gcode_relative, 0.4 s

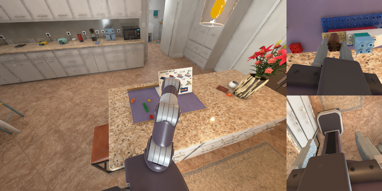R 329 -115 1220, 0 0 -100, 0 -100 0, 94. L 293 598 1007, 0 1 -100, 96 -27 0, 30. Base. Head 76 45. Camera -41 80 1743, 17 69 -70, 97 -24 0

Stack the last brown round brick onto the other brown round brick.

T1 G91 G1 X-0.3 Y-1.1 Z0.0
T2 G91 G1 X-0.7 Y-0.8 Z-7.9 A0.0 B0.0 C0.0 S20.2
